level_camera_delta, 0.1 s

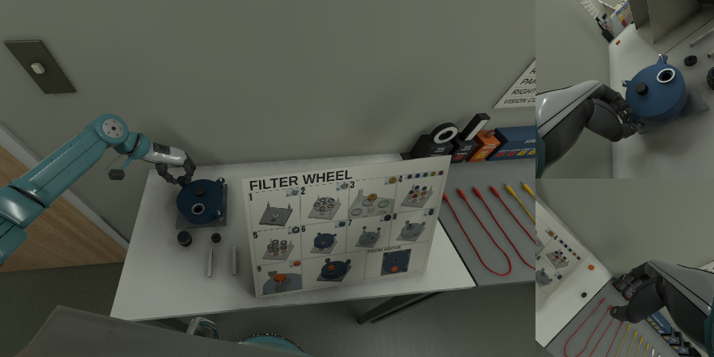R 507 277 260, 0 100 0, -21 0 98, 34, tips 15 22 125, 24 72 125, 6 71 125. L -250 552 428, -1 100 0, -94 -1 -34, 17, tips 16 -31 124, 25 -62 126, 6 -63 125. Base. Head 10 52. Camera 620, 0 79 61, 100 0 0

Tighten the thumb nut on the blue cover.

R500500500t500500500i500500500m500500500 L500500501500554500485t500488497i499507498m500506498 B500500500
